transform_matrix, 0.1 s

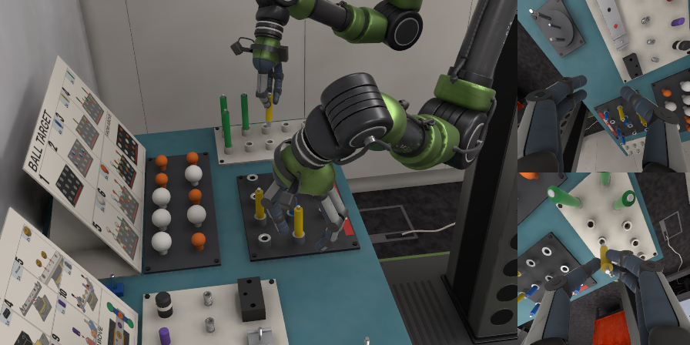R 474 -41 129, 0 0 -100, -45 -89 0, 5, tips 0 -11 144, 12 11 146, -12 11 146. L 489 501 207, 0 0 -100, 84 -54 0, 48, tips 0 33 146, 12 -32 147, -12 -32 147. Base. Camera 616 1215 843, -7 -81 -59, -99 12 -4
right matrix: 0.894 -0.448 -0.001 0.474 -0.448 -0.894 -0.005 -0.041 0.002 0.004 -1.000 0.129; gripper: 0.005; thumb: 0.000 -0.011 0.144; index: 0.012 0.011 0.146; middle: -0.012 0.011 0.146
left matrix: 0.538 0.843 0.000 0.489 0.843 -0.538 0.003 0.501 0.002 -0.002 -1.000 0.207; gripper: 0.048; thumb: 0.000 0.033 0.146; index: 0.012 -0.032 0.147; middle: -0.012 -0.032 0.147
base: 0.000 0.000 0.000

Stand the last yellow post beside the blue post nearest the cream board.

right matrix: 0.894 -0.448 -0.001 0.470 -0.448 -0.894 0.000 0.025 -0.001 0.000 -1.000 0.127; gripper: 0.000; thumb: 0.000 -0.004 0.142; index: 0.012 0.006 0.143; middle: -0.012 0.005 0.144
left matrix: 0.538 0.843 -0.001 0.489 0.843 -0.538 0.002 0.502 0.001 -0.002 -1.000 0.207
